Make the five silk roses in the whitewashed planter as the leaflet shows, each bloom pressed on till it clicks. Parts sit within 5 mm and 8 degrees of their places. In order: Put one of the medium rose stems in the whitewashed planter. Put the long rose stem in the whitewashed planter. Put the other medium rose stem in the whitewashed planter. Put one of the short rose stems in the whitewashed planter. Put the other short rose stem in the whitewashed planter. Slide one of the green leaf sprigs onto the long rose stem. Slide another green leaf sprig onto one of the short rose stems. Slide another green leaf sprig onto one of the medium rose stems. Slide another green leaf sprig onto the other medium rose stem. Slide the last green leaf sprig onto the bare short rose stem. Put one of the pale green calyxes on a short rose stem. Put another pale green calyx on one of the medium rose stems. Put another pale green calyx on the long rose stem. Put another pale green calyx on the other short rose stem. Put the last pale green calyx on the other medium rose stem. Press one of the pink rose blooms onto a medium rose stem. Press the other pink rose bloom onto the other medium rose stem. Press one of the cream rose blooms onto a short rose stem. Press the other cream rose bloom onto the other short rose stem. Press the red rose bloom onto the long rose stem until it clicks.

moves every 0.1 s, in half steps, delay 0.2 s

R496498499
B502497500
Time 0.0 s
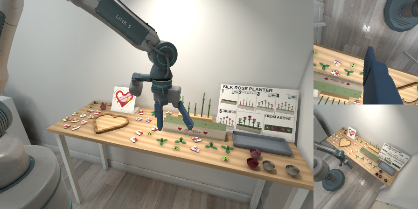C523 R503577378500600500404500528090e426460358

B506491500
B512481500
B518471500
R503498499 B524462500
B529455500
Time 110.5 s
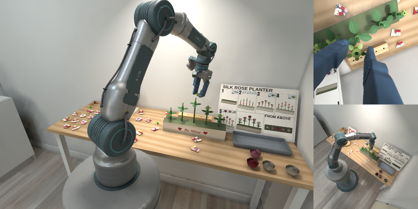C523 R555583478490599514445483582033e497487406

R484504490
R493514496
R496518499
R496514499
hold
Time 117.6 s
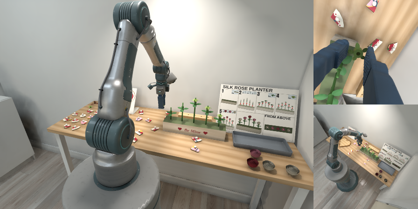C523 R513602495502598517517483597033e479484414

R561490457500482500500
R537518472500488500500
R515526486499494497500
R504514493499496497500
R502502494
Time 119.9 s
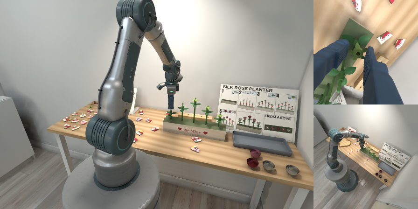C523 R520605488501599517504483598033e483484411

R499496497
R504482495
R515480492
R525486489
R520494490
hold
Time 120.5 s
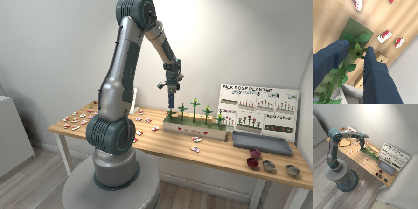C523 R522603487501599517504483598033e483483409

hold
R498498499
hold
hold
hold
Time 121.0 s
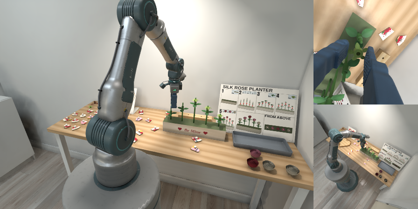C523 R524602487501599517504483598033e484483409

R487498502
R475502504
R475504504500498500500
R484504503
R494510500
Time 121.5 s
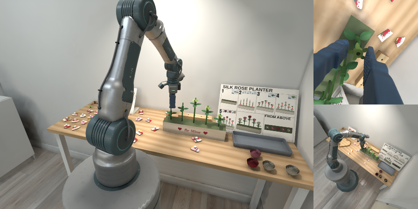C523 R521603488501599517504483598033e482483410

R498516499
R498514499
hold
hold
hold
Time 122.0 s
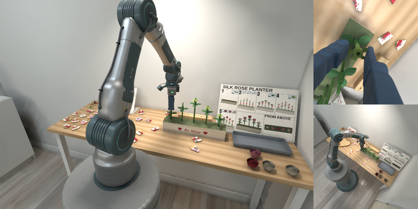C523 R520606488500599517504483598033e483484411

R499516497
R499532497500500500514
R499528497500500500510
hold
hold
hold
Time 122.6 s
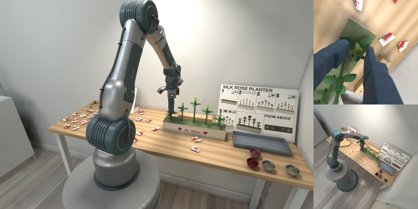C523 R520611488500599517504483598033e484486414

hold
hold
hold
R499476502
R499454504
R496434507
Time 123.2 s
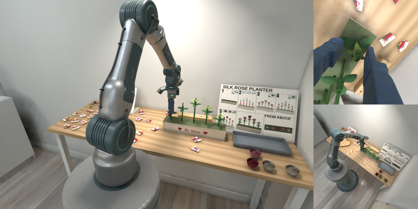C523 R520610488500599517504483598044e484485413

R486434510500496500500
R455468527500486500500
R421510545500476500500
R402540558500472500500
R402542560502470501500
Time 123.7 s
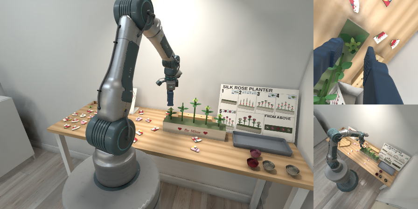C523 R513601494499599517495483598044e479483412

R403544556502470501500
R408544553502470501500
R430542539502474501500
R456536525501482503500
R477522511501490503500
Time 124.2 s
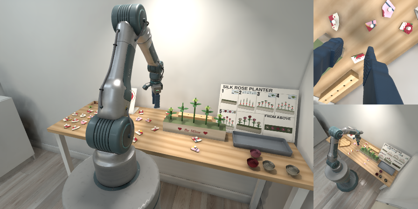C523 R490612508496599516471483594044e474489424

R488510504
R494502500502498501500
hold
hold
hold
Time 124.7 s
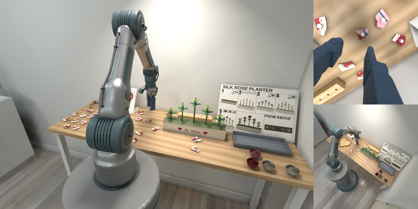C523 R486616509494598516466483592044e473491427

hold
hold
R503498499
hold
hold
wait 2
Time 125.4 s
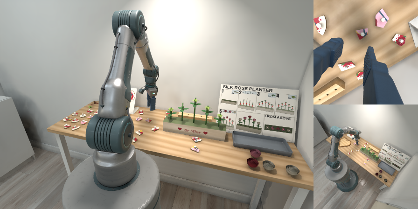C523 R487616509494598516466482592044e473491427

B501506500
B501517500
B502530500
B503541500
B504551500
B504559499
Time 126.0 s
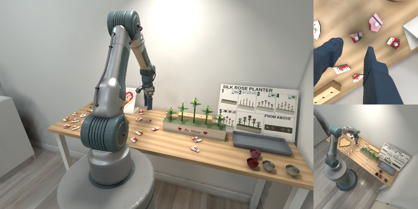C523 R477616513493598517466482592044e464491431

B504565499
B504569500
B504571500
B505569500
B505565499
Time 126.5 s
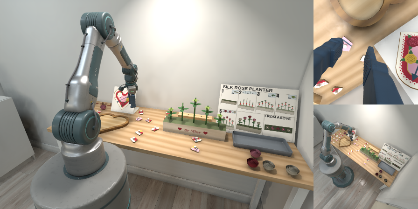C523 R446616524494598516466482592044e433491442

B504559500
B503551500
B503540500
B502529500
B501516500
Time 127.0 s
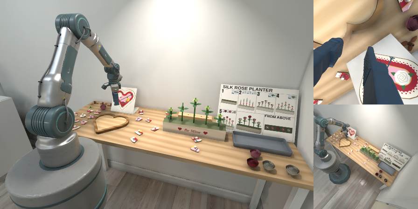C523 R418616534494598516466483592044e407491452

hold
hold
hold
hold
hold
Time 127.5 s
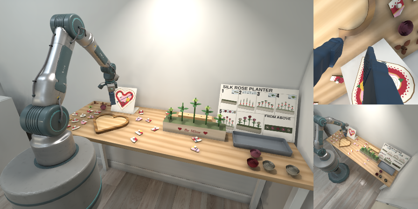C523 R416616535494598516466482592044e403491453

hold
hold
R471504516500490500500
R440512534500482500500
R412516553500474500500
R402516558500470500500
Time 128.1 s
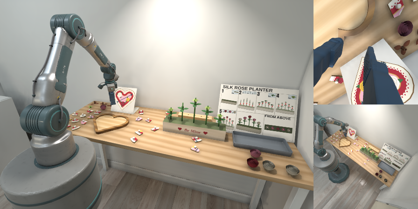C523 R413616537493598516462482591044e401493456

R397518560502468501500
R395524559502466501500
R397526560502466501500
R397524560501466503500
R397526560501468503500
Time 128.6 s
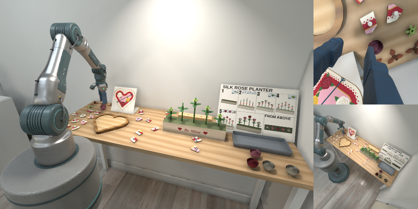C523 R386623554490599513437483576044e390503468

R399530561501468503500
R399534561502466501500
R406534559502466501500
R428532545501472503500
R455530527501482503500
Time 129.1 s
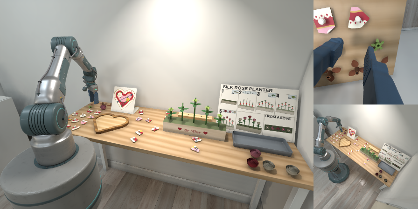C523 R362630568486599509419484557044e378520481

R479518512501490503500
R490508505502494501500
R497502501
hold
hold
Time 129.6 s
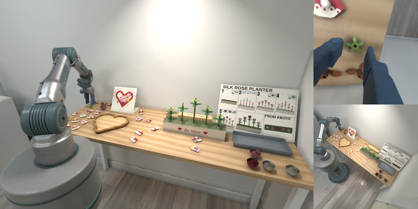C523 R353637574485599507413483546044e375528485

hold
hold
R503524497502502501500
R504546495502504501494
R507542492
R506514494500502500500
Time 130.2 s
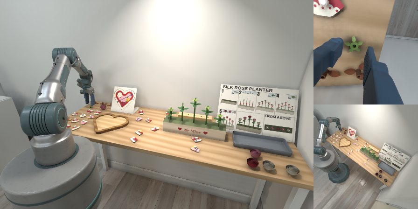C523 R353640574485598508413483546044e375530486

R506496496
R503496497500500500462
hold
hold
hold
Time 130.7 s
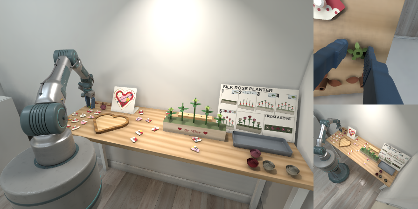C523 R354644573485599508414483547034e376531487

hold
hold
R511460493500506500500
R524426485500512500500
R555408470502516501500
R584424452499520502500
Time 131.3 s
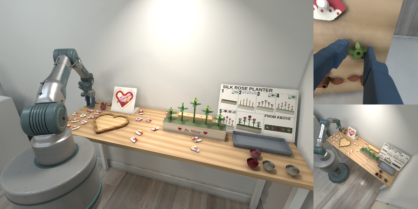C523 R356637572485598509416483551033e377525484

R607438446497522501500
R615452442498522499500
R617462441499520497500
R618466439499518497500
R620468439498518499500
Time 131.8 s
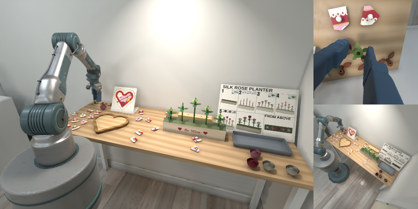C523 R381622560486598512426481565033e389507472

R621468442498518499500
R622470440498518499500
R621470436498518499500
R621470436498518499500
R620470439499520497500
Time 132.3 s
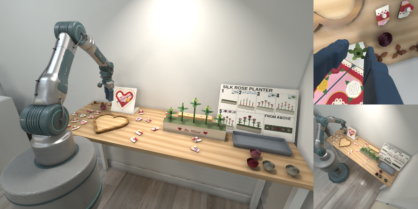C523 R414614543488598514439481577033e403496459

R618472439499520497500
R616474438498518499500
R618474439498518499500
R620472444499518497500
R621472442499520497500
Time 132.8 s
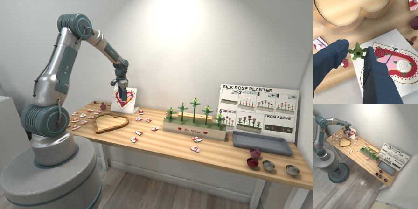C523 R441608530490598516451482585033e414491448

R622472440498518499500
R622470440498518499500
R620470439499518497500
R617470441501520498500
R615472440501520498500
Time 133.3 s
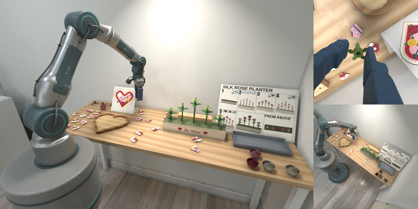C523 R475600514493598517467482593033e425490440

R617474441499518497500
R620474439499518497500
R620472439498518499500
R620470439500520500500
R617470441499520497500
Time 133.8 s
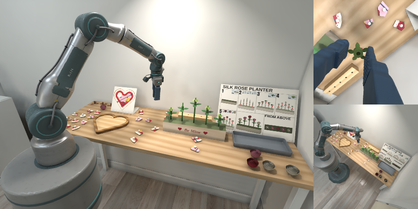C523 R506594499496598517483482597033e437493434

R617472441499520497500
R615476440499520497500
R611486441501520498500
R586502451501516498500
R560516467501512498500
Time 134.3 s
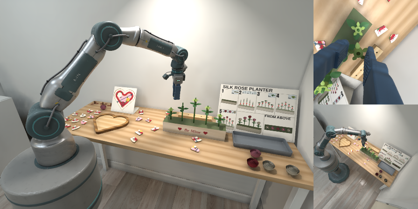C523 R533589485499598518499482598033e452502430

R530516485
R515508492499504497500
hold
hold
hold
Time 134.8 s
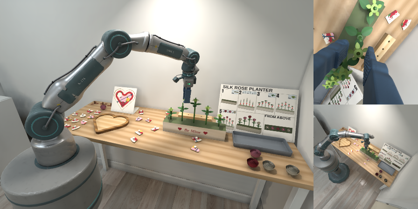C523 R542592481501598517505483598033e458507429

hold
hold
R494496500
hold
R494496500
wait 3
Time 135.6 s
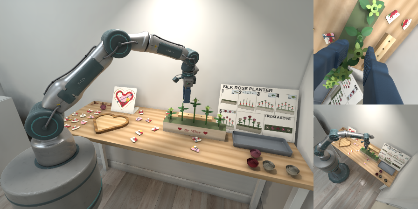C523 R542592481501598517505483598033e458507429

R485502501
R473506504
R473506504
R482506502
R493514502
R497518501
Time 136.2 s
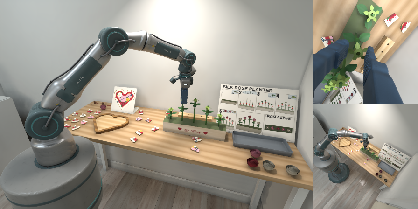C523 R538594482501598517505483598033e455505429

R498514499
hold
hold
hold
hold
R499514497
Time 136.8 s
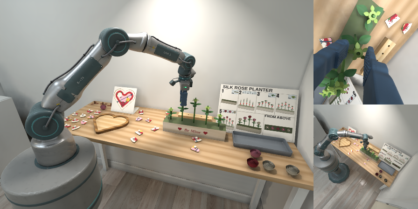C523 R538597482501598517505483598033e456505429

R499526497500500500514
R499524497500500500510
hold
hold
hold
hold
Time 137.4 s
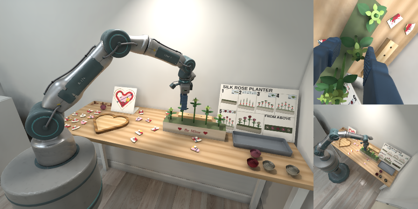C523 R538601482501599517505483598044e457507430

hold
hold
R497472501
R497446503500498500500
R492420506500496500500
R480418510500494500500
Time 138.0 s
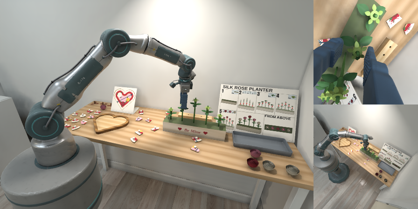C523 R538596483501598517504483598044e456506430

R445440530498486499500
R407472549496480501500
R383502564496476501500
R379514564497478501500
R378522560497478501500
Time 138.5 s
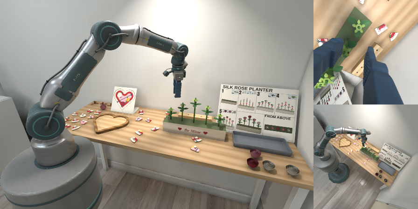C523 R519586494499599515489485598044e445498432

R378524556496480501500
R380524554496480499500
R382526555498480499500
R382528555497480501500
R380528556497480501500
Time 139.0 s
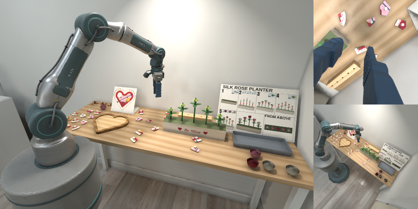C523 R489593508497599511472488595044e431492437

R381528559498480499500
R383528559498480499500
R383528558498480499500
R383526558497480501500
R383526558498480499500
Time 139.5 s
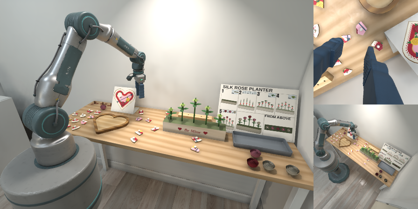C523 R463600522497600508457491590044e420491445

R384524562498482499500
R384524562498480499500
R384524562498480499500
R385524560498480499500
R385524558498480499513
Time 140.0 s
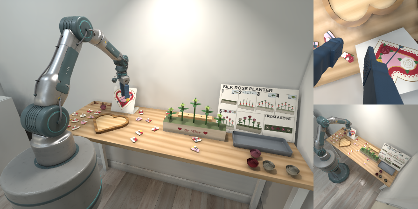C523 R433607537497600504442495581044e409495456

R385526558498480499500
R387530559500480500500
R389534559500480500500
R392540556498480499500
R395552553499480497500
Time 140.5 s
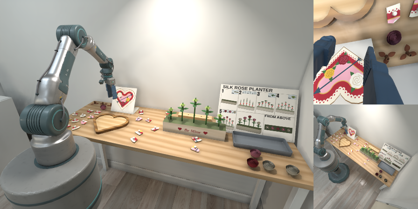C523 R404615553498600502428497570057e397504469

R403560549501480498500
R427558534500482500500
R456548519500488500500
R482530509502494501500
R492514504502496501500
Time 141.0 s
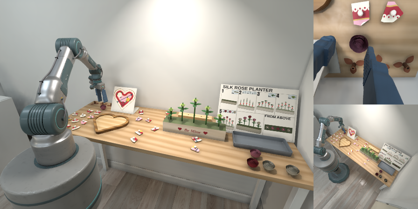C523 R383629563500600499418501558057e386518480

hold
hold
hold
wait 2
R503496497
R506496496
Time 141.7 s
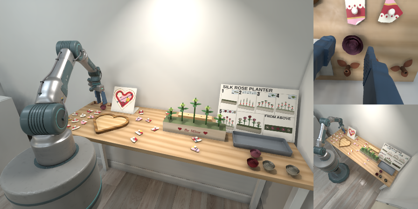C523 R382631564500600500417500556057e385519481

hold
R503498497
hold
hold
R503522499
R504546501
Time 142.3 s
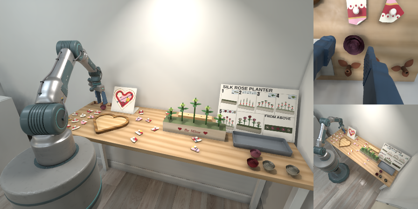C523 R383631564500600500417500556057e386519481

R506558502
R504548499502500501491
R506526496
R504508493
R504496495500500500500
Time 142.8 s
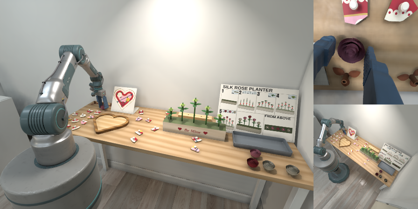C523 R384643564500600500417500556048e386525485

hold
R501498498500500500460
R501498498500500500460
R501498498500500500490
R501498498500500500490
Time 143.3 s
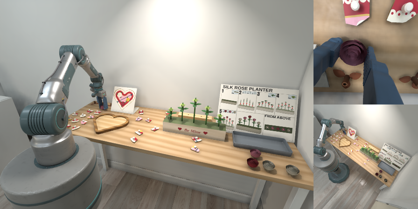C523 R384643564500600500417500556043e386525485

R501498498500500500490
hold
hold
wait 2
R506460494502506501500
R514420490502512501500
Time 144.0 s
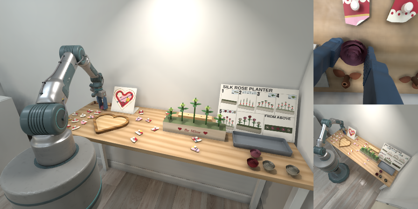C523 R384643564500600500417500556043e386525485

R537390477502520501500
R560394461497526501500
R583406448497528501500
R594420441498526499500
R603440434498524499500
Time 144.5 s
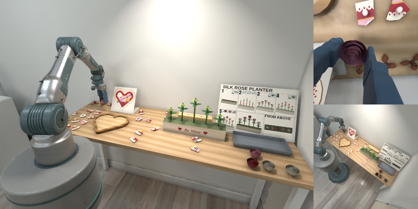C523 R395621558499600501429499570043e392509474

R607452429498524499500
R609464427498524499500
R611466428499524497500
R612470430499522497500
R614472431498522499500
